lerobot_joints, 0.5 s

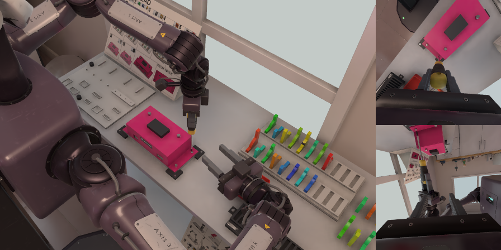R joints 86 100 -116 110 -10 70 54, 374 -269 237, 14 99 -6, -99 14 4, 50. L joints 112 -10 -109 76 -72 26 126, 451 -116 194, 0 0 -100, 77 64 0, 31. Torso joints 820. Base. Camera -76 -599 1038, 46 44 -77, 69 -73 0
{"right_j1.pos": 85.8, "right_j2.pos": 99.9, "right_j3.pos": -115.5, "right_j4.pos": 110.3, "right_j5.pos": -9.5, "right_j6.pos": 69.8, "right_j7.pos": 53.7, "right_grip.pos": 46, "left_j1.pos": 111.6, "left_j2.pos": -10.0, "left_j3.pos": -109.3, "left_j4.pos": 76.5, "left_j5.pos": -72.0, "left_j6.pos": 26.0, "left_j7.pos": 126.4, "left_grip.pos": 28, "t1.pos": 819.8, "forward.pos": 0.0, "left.pos": 0.0, "turn_left.pos": 0.0}

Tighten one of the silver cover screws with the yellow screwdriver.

{"right_j1.pos": 85.8, "right_j2.pos": 99.8, "right_j3.pos": -115.6, "right_j4.pos": 110.2, "right_j5.pos": -9.5, "right_j6.pos": 69.9, "right_j7.pos": 53.7, "right_grip.pos": 46, "left_j1.pos": 111.1, "left_j2.pos": -9.7, "left_j3.pos": -109.2, "left_j4.pos": 77.4, "left_j5.pos": -71.9, "left_j6.pos": 24.9, "left_j7.pos": 127.9, "left_grip.pos": 0, "t1.pos": 819.8, "forward.pos": 0.0, "left.pos": 0.0, "turn_left.pos": 0.0}
